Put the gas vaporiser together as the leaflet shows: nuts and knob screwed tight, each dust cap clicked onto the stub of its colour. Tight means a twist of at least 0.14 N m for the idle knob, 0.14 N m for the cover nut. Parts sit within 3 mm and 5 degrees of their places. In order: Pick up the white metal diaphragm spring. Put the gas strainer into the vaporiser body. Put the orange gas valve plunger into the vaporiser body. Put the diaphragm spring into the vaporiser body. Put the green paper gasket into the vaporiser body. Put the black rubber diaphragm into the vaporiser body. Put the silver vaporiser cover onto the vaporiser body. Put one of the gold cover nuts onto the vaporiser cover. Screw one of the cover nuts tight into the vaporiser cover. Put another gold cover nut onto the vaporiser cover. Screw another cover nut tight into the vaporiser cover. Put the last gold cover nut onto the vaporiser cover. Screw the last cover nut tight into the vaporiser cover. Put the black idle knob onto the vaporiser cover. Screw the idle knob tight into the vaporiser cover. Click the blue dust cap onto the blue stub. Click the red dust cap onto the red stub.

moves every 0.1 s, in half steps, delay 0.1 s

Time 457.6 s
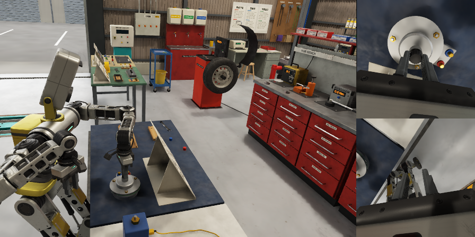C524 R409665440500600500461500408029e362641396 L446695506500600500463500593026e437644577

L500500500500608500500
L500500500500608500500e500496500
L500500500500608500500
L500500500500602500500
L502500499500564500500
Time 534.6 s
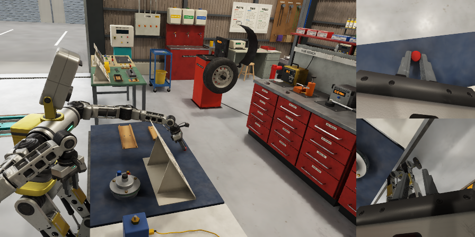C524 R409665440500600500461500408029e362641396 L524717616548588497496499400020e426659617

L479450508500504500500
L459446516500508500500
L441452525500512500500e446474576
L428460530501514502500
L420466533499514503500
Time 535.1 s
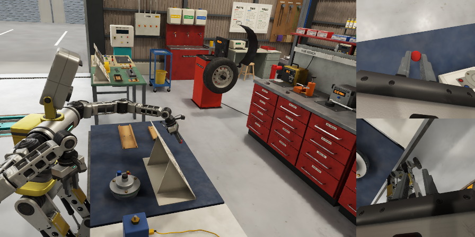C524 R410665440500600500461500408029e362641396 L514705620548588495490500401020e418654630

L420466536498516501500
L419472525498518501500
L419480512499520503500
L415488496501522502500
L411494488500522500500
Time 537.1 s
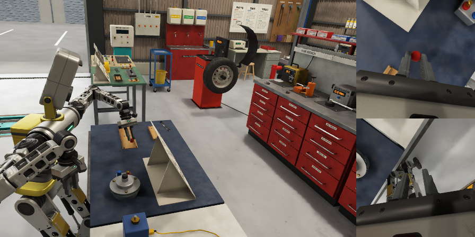C524 R410665440500600500461500408029e362641396 L439694591529588462422499437020e364642656

L467500416500522500500
L468500413498524501500
L471502411498522501500e572520488
L487502412500518500500e589516480
L508500418499514498500e597520467
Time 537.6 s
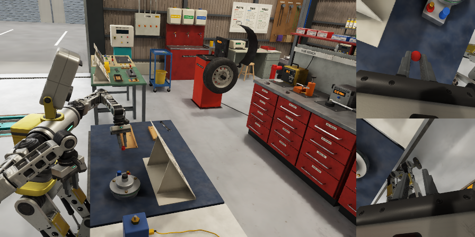C524 R410665440500600500461500408029e362641396 L431694568521588457411499454020e379647654

L525502420500512500500
L532502421500510500500
L538500420500510500500
L538500420499510498500
L535504422497510499500
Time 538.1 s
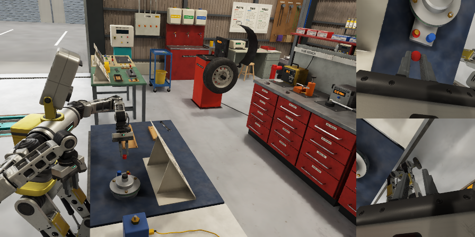C524 R410665440500600500461500408029e362641396 L438695546516588455407499464020e405653642

L530508431500508500500
L521516452500506500500
L512520474
L504516491
hold
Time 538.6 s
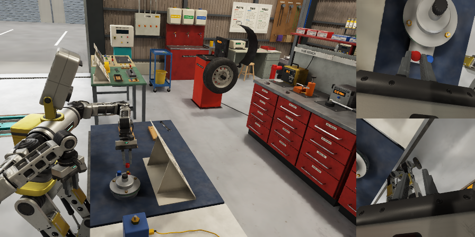C524 R410665440500600500462500408029e362641396 L444698533514588454405499469020e419657628

hold
hold
L500502500
L502506499
L501508497
L501510497
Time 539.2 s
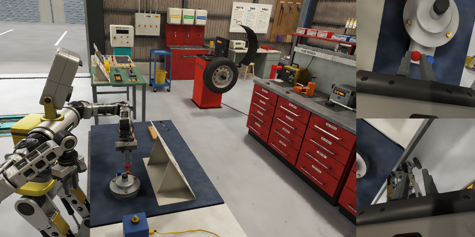C524 R410665440500600500461500408029e362641396 L444700533514588454405499469020e419657628

L502512499
L502512499499500498500
L502512499
L500512500502500499500
L500510500
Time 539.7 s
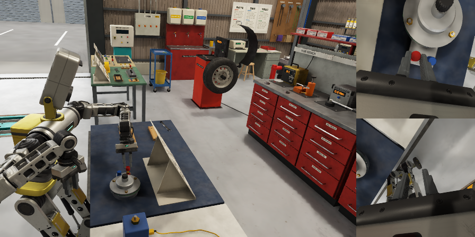C524 R410665440500600500461500408029e362641396 L445703533515587454405500469020e419659628

L500508500
hold
L500502500
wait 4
L499500503
L499502503e499494503
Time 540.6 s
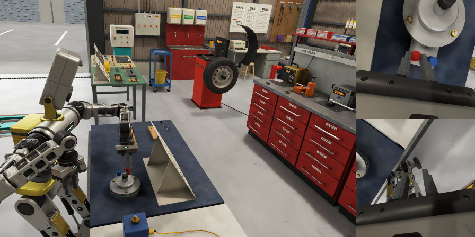C524 R410665440500600500461500408029e362641396 L445704533515588454405500469020e419660628

L500504500
L501504497
L499504498
L500504500
hold
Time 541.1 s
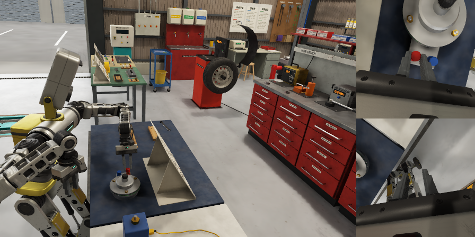C524 R410665440500600500461500408029e362641396 L445705533515588454405500469020e419659628

L500502500
hold
hold
L499502503
L500502504
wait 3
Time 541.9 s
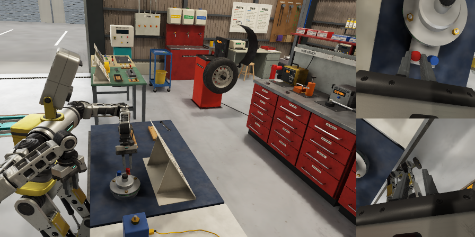C524 R410665440500600500461500408029e362641396 L444706533515588454405500469020e418659628

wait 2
L500502500
L501504502
L501506502
L498508501
L498508501
L501508502
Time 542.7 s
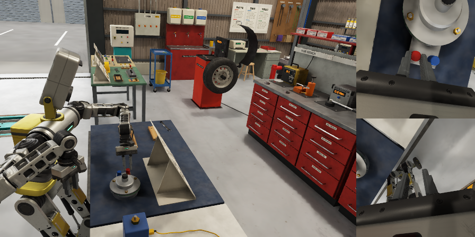C524 R410665440500600500461500408029e362641396 L444707533515588454405500469020e418660628

L501508502
L501506502
L499506503
L499506503
L498506501
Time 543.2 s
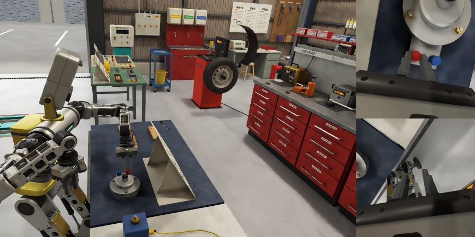C524 R410665440500600500461500408029e362641396 L444708533515588454405500469020e418661628

L500506500
L500508500
L500510500
L500512500
hold
L498512501
L500514500
